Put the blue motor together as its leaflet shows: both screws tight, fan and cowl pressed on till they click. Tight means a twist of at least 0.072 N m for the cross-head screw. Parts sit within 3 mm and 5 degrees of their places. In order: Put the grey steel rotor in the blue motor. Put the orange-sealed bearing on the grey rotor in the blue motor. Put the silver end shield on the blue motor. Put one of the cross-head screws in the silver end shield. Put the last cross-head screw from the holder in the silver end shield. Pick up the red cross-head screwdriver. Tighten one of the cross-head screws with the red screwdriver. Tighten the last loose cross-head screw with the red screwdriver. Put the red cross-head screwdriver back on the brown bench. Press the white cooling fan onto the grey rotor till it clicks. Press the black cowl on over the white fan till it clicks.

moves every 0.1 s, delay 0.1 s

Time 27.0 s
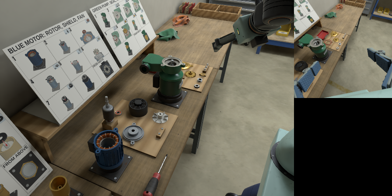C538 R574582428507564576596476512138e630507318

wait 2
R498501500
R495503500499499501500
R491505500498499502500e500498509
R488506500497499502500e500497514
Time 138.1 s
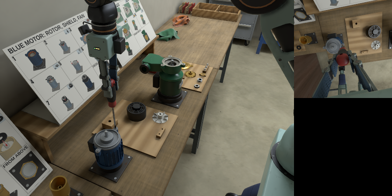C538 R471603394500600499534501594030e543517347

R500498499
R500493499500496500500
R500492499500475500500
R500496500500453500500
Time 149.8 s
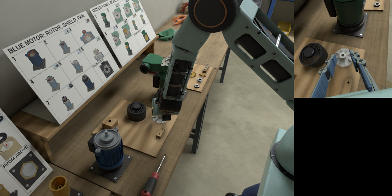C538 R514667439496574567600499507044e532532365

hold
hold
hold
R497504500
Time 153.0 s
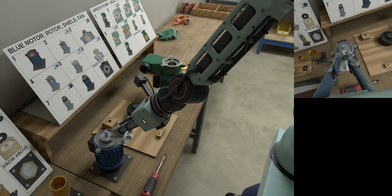C538 R480625373441574532548500588020e572502343

R477500514
R470502518e477508501
R471501518
R480503511
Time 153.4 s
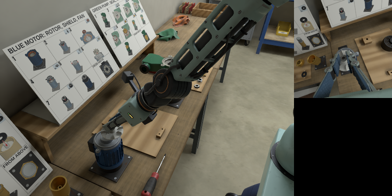C538 R470626379441574532548500588020e565504344

R491506506
R497508502
R499509500
R501511500
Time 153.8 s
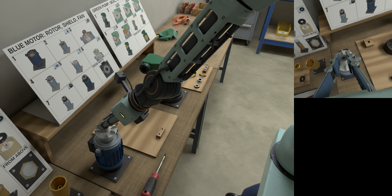C538 R466628382441574533548500588020e559507346

R501513501
R500513501
R500512500
R501507500
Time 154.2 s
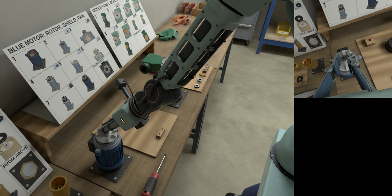C538 R465633382440573533548500588020e556509349

hold
hold
R501502500
R501499500
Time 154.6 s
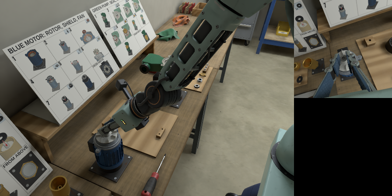C538 R466633381440573532548500588020e556509349

R500498500
hold
hold
R500498501500500500517
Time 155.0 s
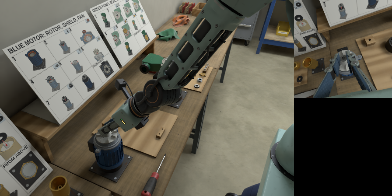C538 R466633381441574532548500588020e556509349

hold
R501499500
hold
hold
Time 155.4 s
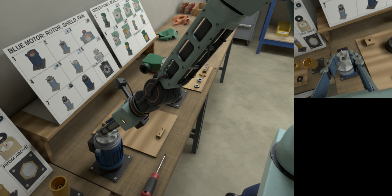C538 R466633382441574532548500588038e556509349

hold
R501488503500502500518
R503477508500503500500
R507479520500505500500
R511490535500507500500
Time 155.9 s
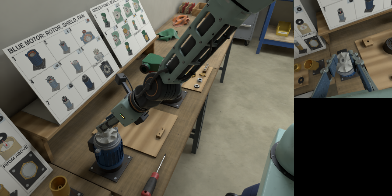C538 R466628383441574534550500587038e560507346

R514502546501509501500
R517512551501511501500
R518520551500513500500
R517524550500513500500e481513520
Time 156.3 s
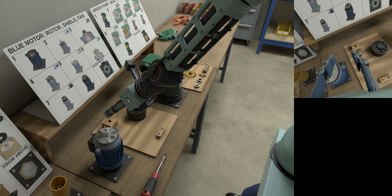C538 R473629404447573543563500578056e558508354

R517527549501514501500
R517529548501514501500
R516531547501513500500
R516532545501513500500
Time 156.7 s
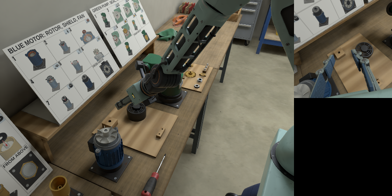C538 R480641425456572553577501563056e549517364

R515534543501512500500
R514534539501510500500
R511530530501508500500
R507523519501505501500
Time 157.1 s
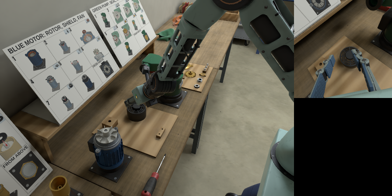C538 R486654442465572560586500551056e542526374

R504513509
hold
hold
hold
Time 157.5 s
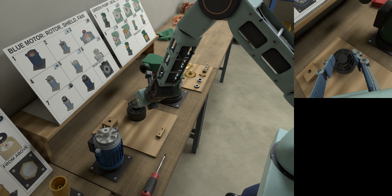C538 R488660447467571562588500547056e540531379

R497504500
R495508500500500500460
R496507499500500500460
R499502499500500500460
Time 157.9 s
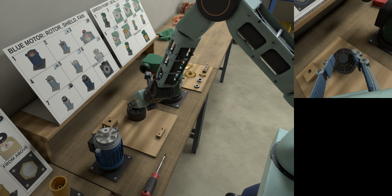C538 R487662447467571562588500547052e538533379

R500499500500500500460
R500500500500500500465
hold
R500498500
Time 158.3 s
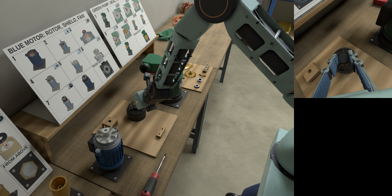C538 R487663447467571562588500547034e538533379

R499486498500499500500
R498472494500497500500e510479484
R496460484500494499500
R491454474500491499500
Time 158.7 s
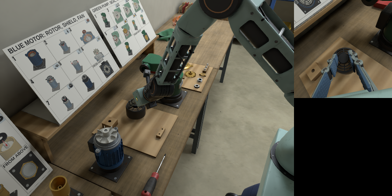C538 R486657445465571561587500549034e541529376

R489454466500490500500
R487458461500489500500
R486461457500488500500
R485464456500487500500
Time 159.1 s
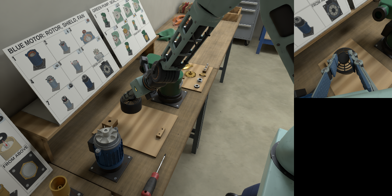C538 R482637432457571555579500561034e551515364

R485467454500487500500
R484469452500487500500
R484472450500487500500
R484476449500488500500
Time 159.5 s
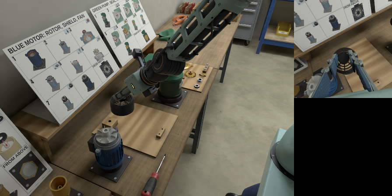C538 R475621409446571545564500577034e565505349

R483482447499489500500
R483488449500490500500e507498474
R485498458500493500500
R490507470500495500500
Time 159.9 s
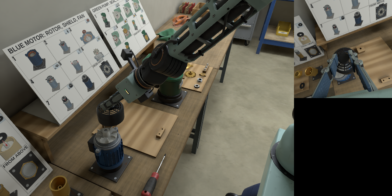C538 R469614389440572536552500585034e569503340

R495507485
hold
hold
hold
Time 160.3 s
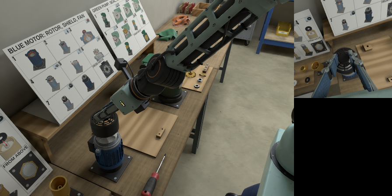C538 R466617381439572534548500588034e567504338

R500511501
R500522501
R499525501
R500522500
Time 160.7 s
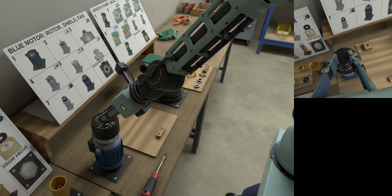C538 R466623382439571534548500587034e562506343

R500517499
R500514499
R501512499
R501511500
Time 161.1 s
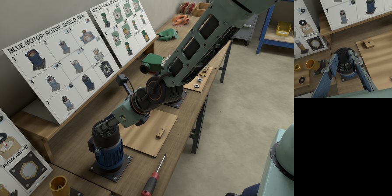C538 R466629381439571534548500588034e558508346

R500510500
hold
hold
R500504500
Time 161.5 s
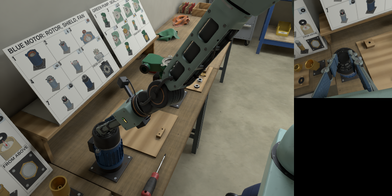C538 R466630381438570534548500588034e557508347

R500499500
R500497500
hold
hold
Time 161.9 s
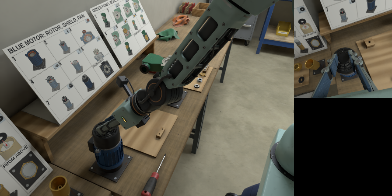C538 R466630381439572533548500588034e558508346

R500497500500500500517
hold
hold
hold
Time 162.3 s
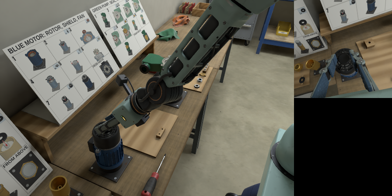C538 R466629381438571533548500588048e559508346

hold
hold
hold
R502490499
R504478499
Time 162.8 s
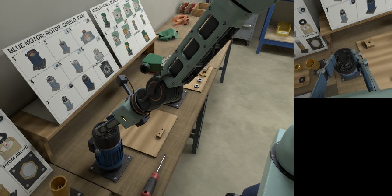C538 R466629381439572533548500588051e559508346

R508467496
R511464494
R510468493
R508477495500500501500
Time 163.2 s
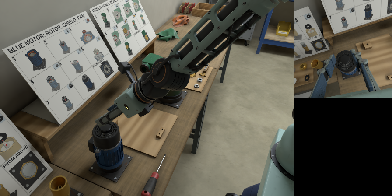C538 R469617380439572533548500588051e570503340

R504489498
hold
hold
hold
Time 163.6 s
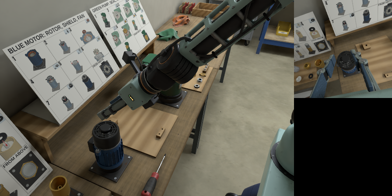C538 R471610378438571533548501588051e577501339

hold
hold
hold
hold
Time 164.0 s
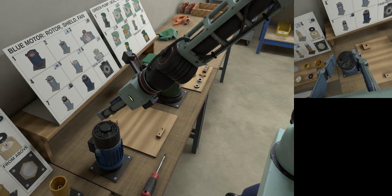C538 R471610378438571533548500588051e577501339

hold
hold
hold
hold
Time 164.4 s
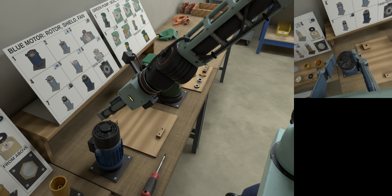C538 R471611378438571533548500588051e577501339

done
